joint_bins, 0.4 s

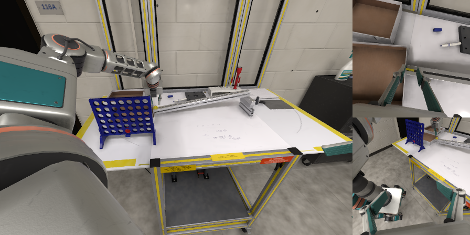R joints 65 37 -37 115 -105 107 -65, 435 -83 1157, -13 74 -66, 97 24 8, 144. L joints -51 125 28 77 -108 61 48, 655 671 997, 35 37 -86, 70 -72 -2, 35. Torso joints 303. Camera 113 56 1410, 65 53 -55, 63 -78 0

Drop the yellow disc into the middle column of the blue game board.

128 128 128 128 128 128 128 255 115 131 131 117 135 121 127 63 128
